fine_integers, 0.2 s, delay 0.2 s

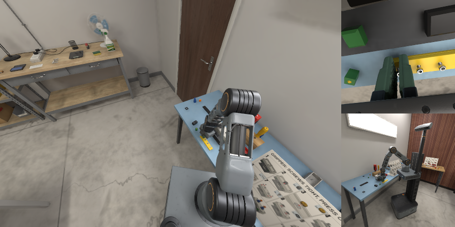R 464 -8 848, 1 0 -100, -83 -56 0, 8. Base. Camera 15 179 1617, 63 10 -77, 16 -99 0
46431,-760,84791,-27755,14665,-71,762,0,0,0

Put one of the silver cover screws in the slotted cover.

46953,-1184,91054,-27756,14666,-91,0,-21,0,0
